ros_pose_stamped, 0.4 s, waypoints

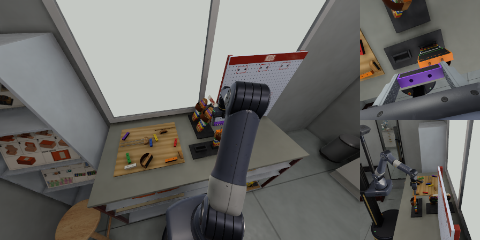R 532 -236 282, -1 1 -100, -1 -100 -1, 81. Base. Head -12 43. Camera 23 136 843, 72 -15 -68, -20 -98 0
pose: {position: {x: 0.5325, y: -0.2363, z: 0.2817}, orientation: {x: -1.000, y: 0.007, z: 0.003, w: 0.003}}
gripper: {position: 0.0809}
base: {forward: 0.0000, left: 0.0000, turn_left: 0.000}
head: {pan: -0.205, tilt: 0.749}

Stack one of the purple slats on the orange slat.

pose: {position: {x: 0.5276, y: -0.2772, z: 0.2735}, orientation: {x: -1.000, y: -0.001, z: 0.003, w: 0.001}}
gripper: {position: 0.0700}
